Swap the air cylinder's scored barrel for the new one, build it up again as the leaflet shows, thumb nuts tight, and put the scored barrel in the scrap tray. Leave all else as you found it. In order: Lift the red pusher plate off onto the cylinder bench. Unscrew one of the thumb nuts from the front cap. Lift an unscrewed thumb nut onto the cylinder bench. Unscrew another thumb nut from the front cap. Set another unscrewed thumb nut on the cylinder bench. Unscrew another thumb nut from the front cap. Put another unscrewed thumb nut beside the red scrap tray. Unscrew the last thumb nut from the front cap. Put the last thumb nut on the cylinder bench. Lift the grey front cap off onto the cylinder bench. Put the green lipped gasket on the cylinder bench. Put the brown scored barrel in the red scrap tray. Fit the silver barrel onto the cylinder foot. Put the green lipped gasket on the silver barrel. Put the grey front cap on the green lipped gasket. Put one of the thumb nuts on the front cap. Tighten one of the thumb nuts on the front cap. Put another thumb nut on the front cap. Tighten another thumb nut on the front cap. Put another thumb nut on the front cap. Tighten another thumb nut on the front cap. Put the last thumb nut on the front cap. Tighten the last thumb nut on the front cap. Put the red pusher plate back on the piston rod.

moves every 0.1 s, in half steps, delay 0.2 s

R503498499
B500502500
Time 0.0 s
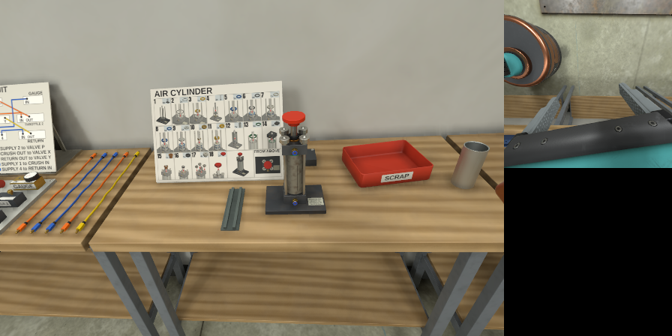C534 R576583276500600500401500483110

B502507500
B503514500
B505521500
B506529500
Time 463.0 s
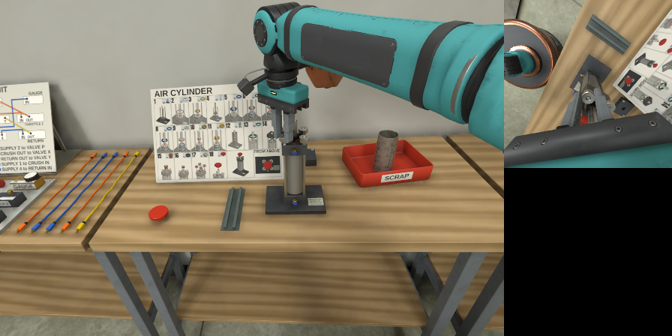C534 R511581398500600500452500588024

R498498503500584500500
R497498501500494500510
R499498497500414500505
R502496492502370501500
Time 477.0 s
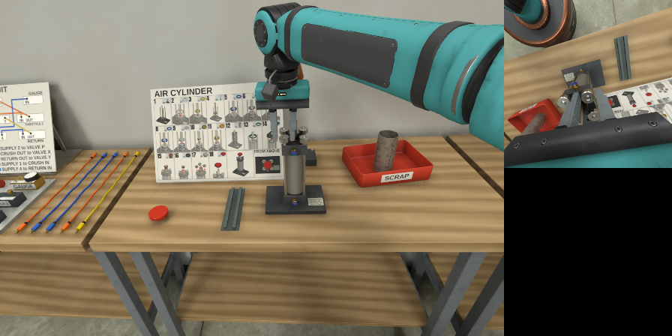C534 R512582398500600500400500495028

hold
hold
R501496498500544500497
R499496497500588500500
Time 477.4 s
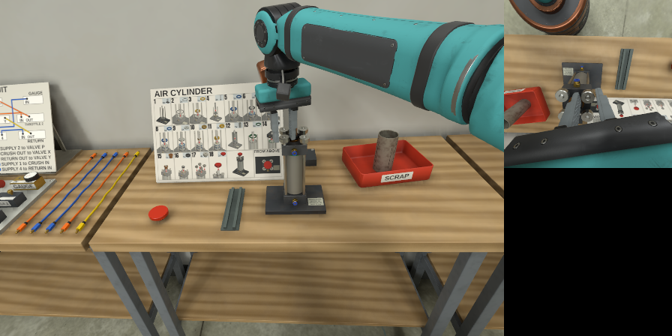C534 R512582398500600500402500482028

R497498498500626500493
R496498500500640500500
R496498500500646500500
R496498502500648500500
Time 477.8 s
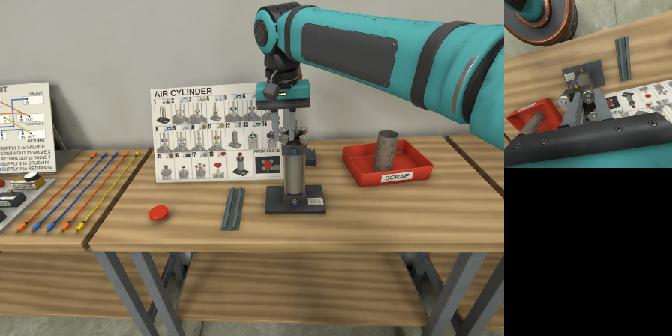C534 R512581398500600500404500529023

R496498502500650500494
R496498502500650500500
R498498503500650500500
R498498503500638500490
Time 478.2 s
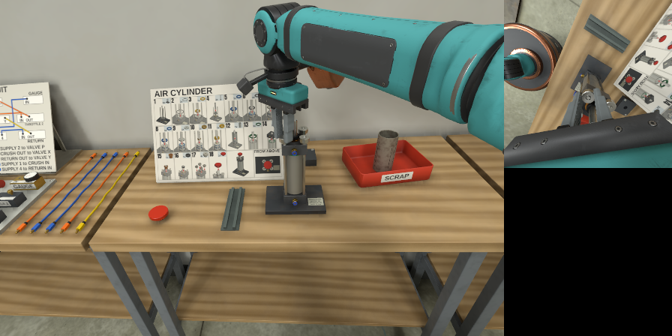C534 R511582398500600500456500590022

R498498503500566500500
R498498499500476500510
R498498496500402500506
R500498496502364501500
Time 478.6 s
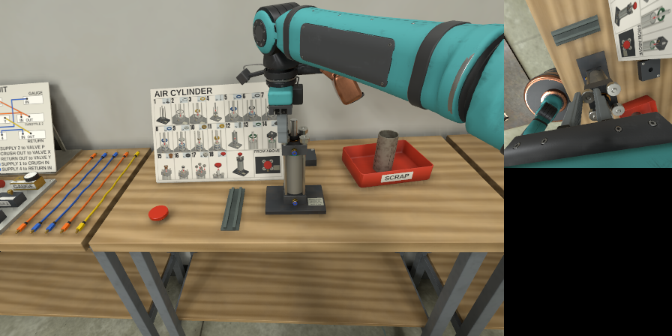C534 R511582398500600500517500599024

R502496492502352501500
R504496493502350501500
R506498494500350500500
R505498496500352500500
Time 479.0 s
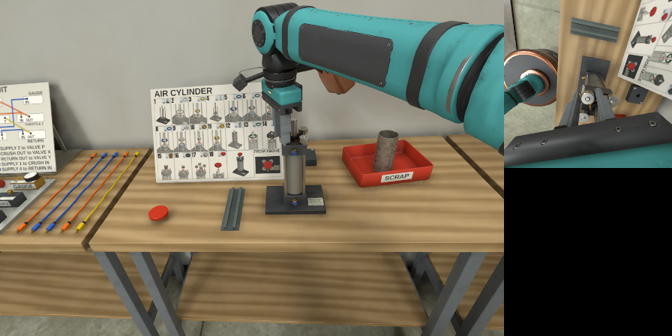C534 R511581398500600500448500586028

R507498497502354501500
R507498497502362501497
R504498498502428501500
R501498498500514500492
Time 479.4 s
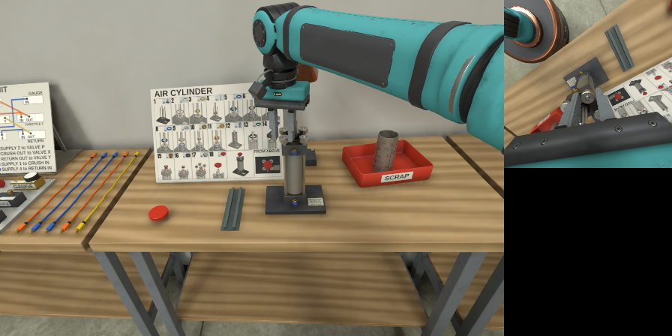C534 R511582398500600500402500520028

R498498499499590502500
R496498500499630502500
R496498500500646500500
R496498502500650500494
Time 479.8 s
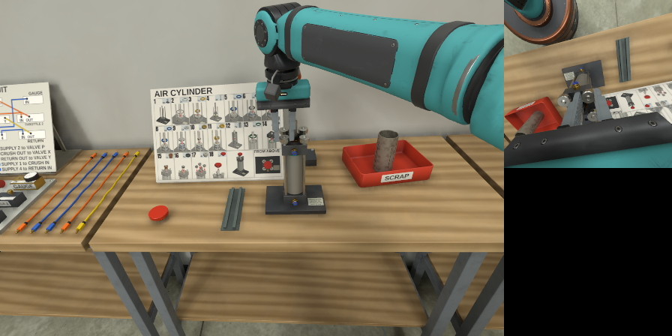C534 R512582398500600500403500524023

R496498502500652500500
R496498502500652500500
R498498503500652500500
R497498505500648500490
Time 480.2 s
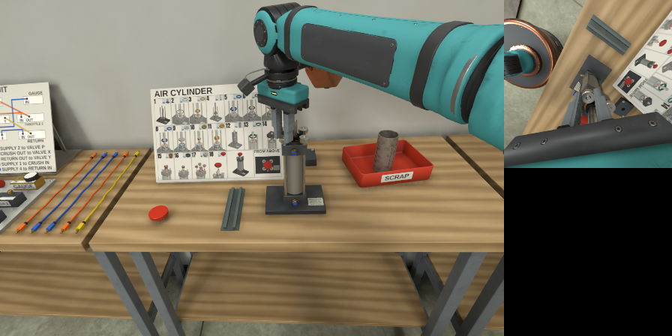C534 R511582398500600500452500588022

R498498503500584500500
R497498501500494500510
R498498499500414500506
R499498497500372500500
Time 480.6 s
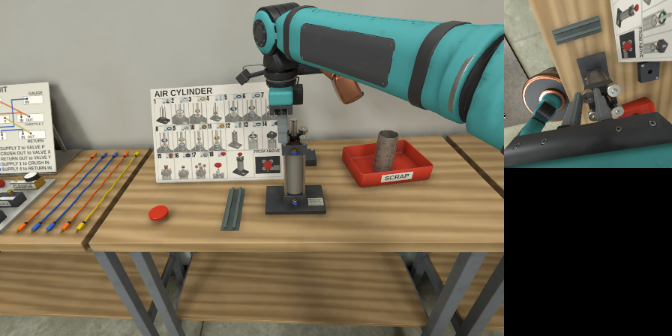C534 R511582398500600500517500599022

R502496492502356501500
R504496493502352501500
R506496494502350501500
R506498494502350501500
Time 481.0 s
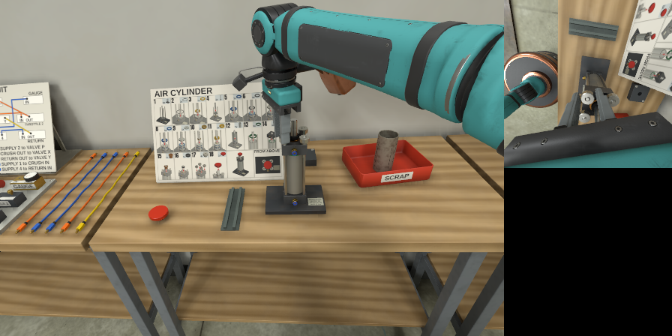C534 R511582398500600500452500588028

R508498495502352501500
R507498497502356501497
R504498498500412500500
R501498498500498500500
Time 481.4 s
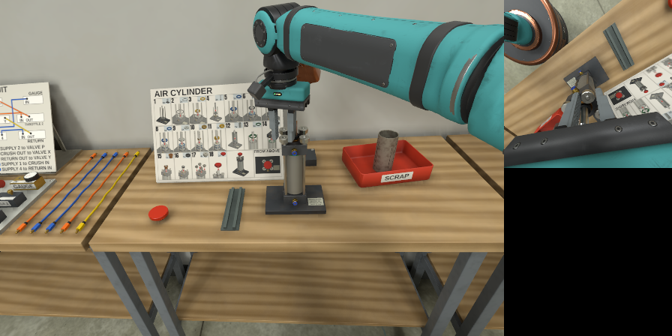C534 R511582398500600500403500524027

R498498499500578500493
R498498499500626500500
R496498500500644500500
R495498501500650500500
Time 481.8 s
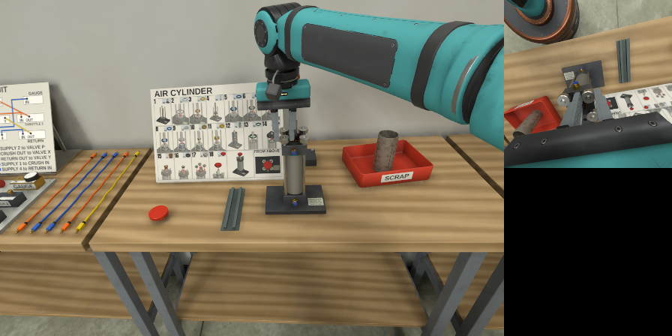C534 R512582398500600500402500521023

R496498502500650500493
R496498502500650500504
R498498503500650500500
R500498504500650500500
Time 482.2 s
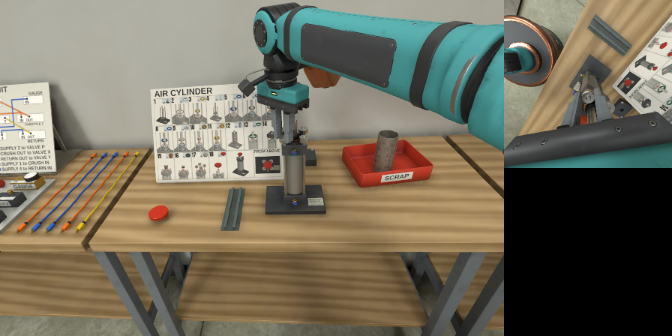C534 R511582398500600500449500586023

R500498504500600500509
R499498502500512500490
R499498497500428500506
R500498496502376501500
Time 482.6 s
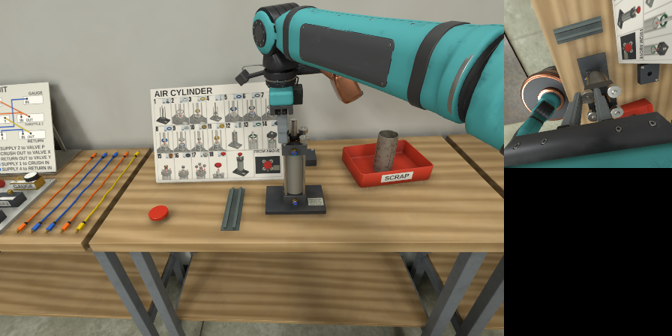C534 R511582398500600500517500598023

R500498496502356501500
R504496493502350501500
R506496494500350500500
R506498494500350500500
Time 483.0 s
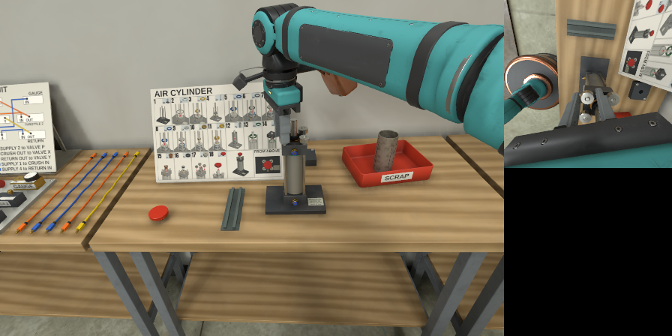C534 R511582398500600500456500590029

R505498496500352500500
R507498497502354501500
R507498497502396501496
R504498498502480501500
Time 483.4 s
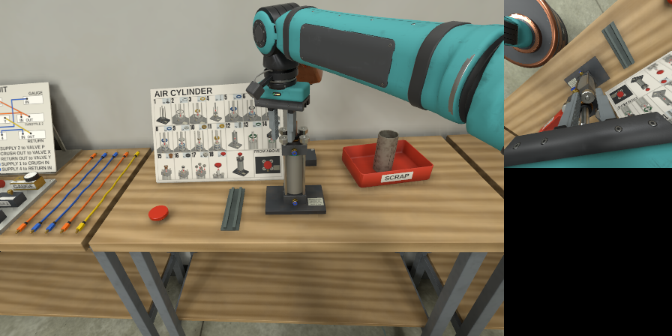C534 R511582398501600499404501527029

R499498497502564501491
R496496500500620500500
R496496500500642500500
R495496501499648502500
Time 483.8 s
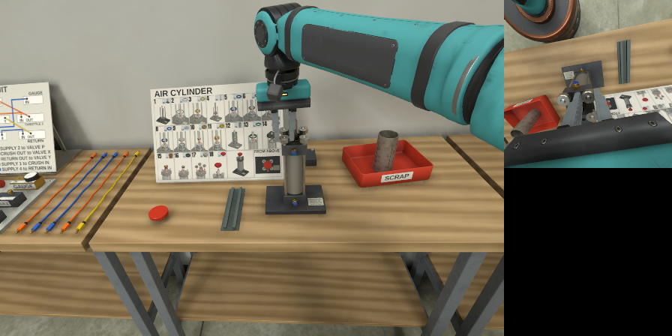C534 R512582398500600500401500517023

R496496502500650500494
R496496502500650500500
R498496503500650500500
R497496505500650500500
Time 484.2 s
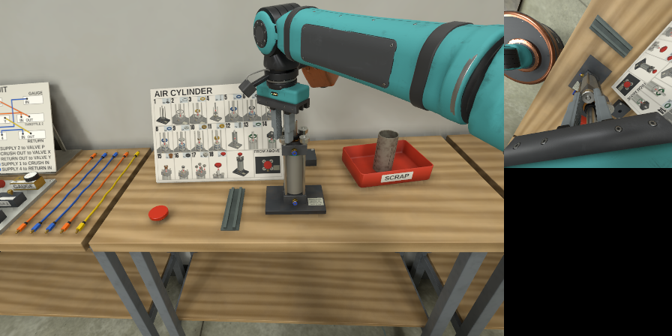C534 R511582398500600500445500584022

R498496503500616500490
R499496502500530500500
R498496499500444500510
R499496497502384501506
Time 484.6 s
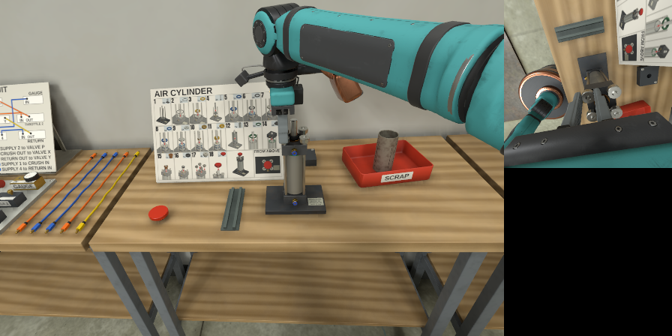C534 R511582398501600500517500599022

R500496496501358503500
R502498492502352501500
R504498493502350501500
R505498496502350501500
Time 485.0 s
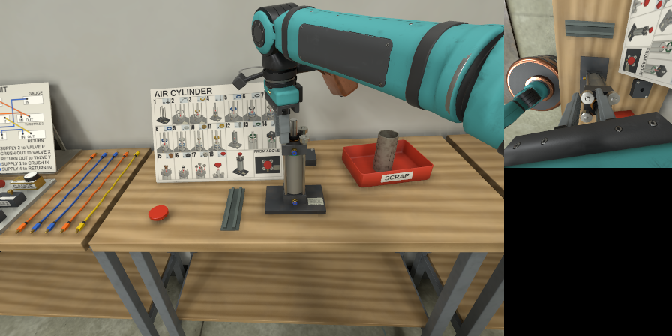C534 R511582398500600500459500591028

R505498496500352500500
R507498497500354500500
R507498497502370501500
R505498499502410501500
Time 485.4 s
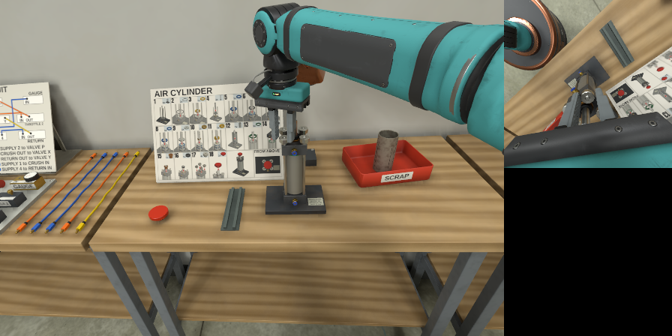C534 R511582398500600500405500531028

R504498498
hold
hold
hold
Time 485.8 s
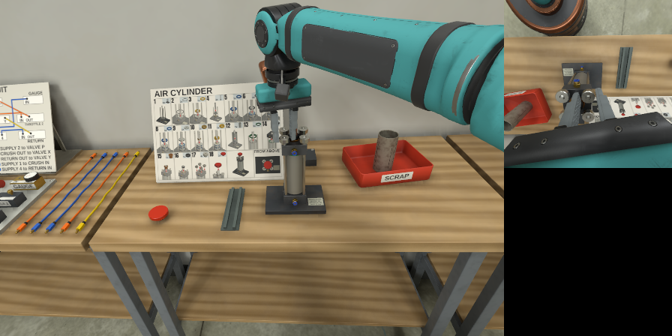C534 R512582398500600500401500483028

R499496497500544500497
R498496499500588500500
R497498498500626500493
R497498501500642500500
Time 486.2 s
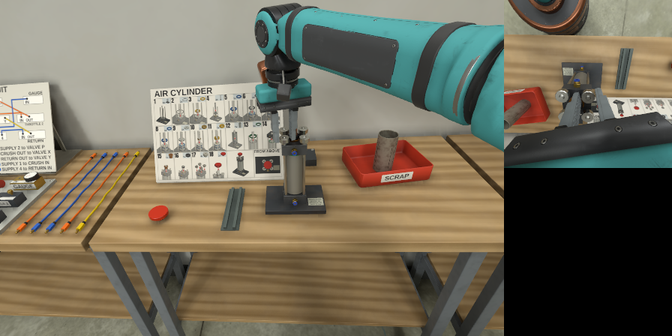C534 R512582398500600500400500493025

R496498500500646500500
R496498502500648500500
R496498502500648500494
R496498502500650500500
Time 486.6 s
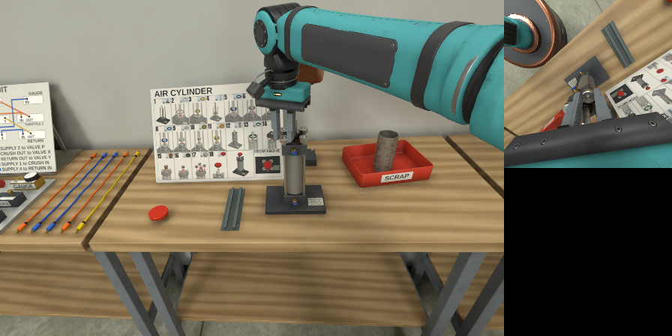C534 R511582398500600500424500564022

R498498503500650500500
R498498503500640500490
R499498502500566500500
R498498499500476500510
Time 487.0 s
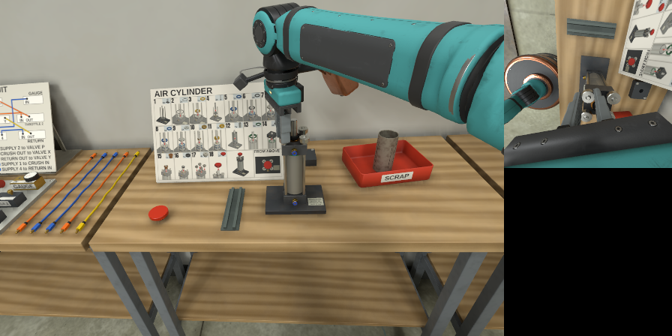C534 R511582398501600500496500600022

R499498497499400502506
R500498496499364502500
R503498495502352501500
R504496493502352501500
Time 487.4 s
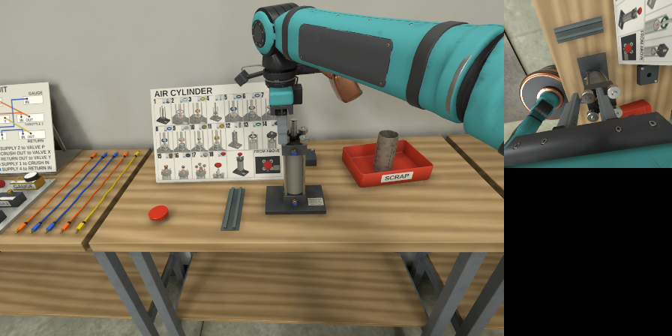C534 R511582398500600499487501599028

R506498494502350501500
R506498494502352501500
R505498496502352501500
R507498497502362501497
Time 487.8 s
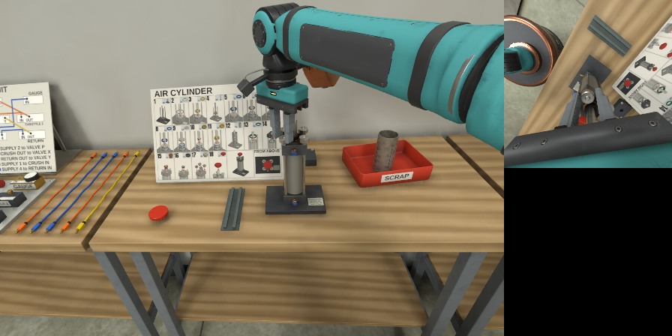C534 R511582398500600500418500557028

R504498498500428500500
R500498500500516500493
R498498499500590500500
R496498500502630501500
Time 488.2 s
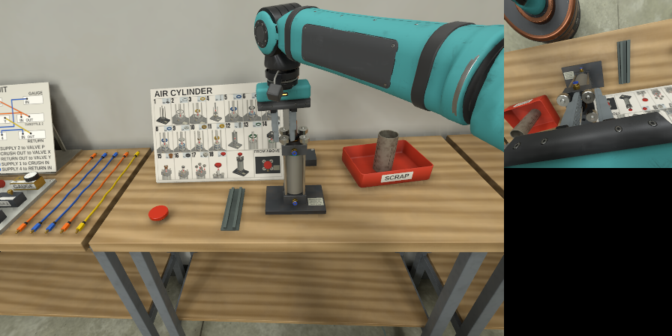C534 R512582397500600500400500498024

R495498501502646501500
R496498502500650500493
R496498502500652500504
R498498503500650500500
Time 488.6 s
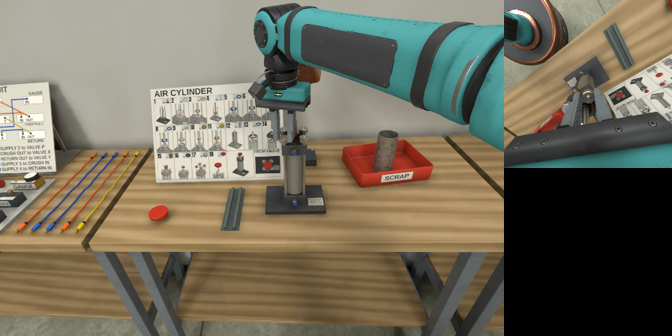C534 R511582398500600500420500561023

R498496503500650500500
R498496503500648500510
R498498503500592500506
R501498498500508500500
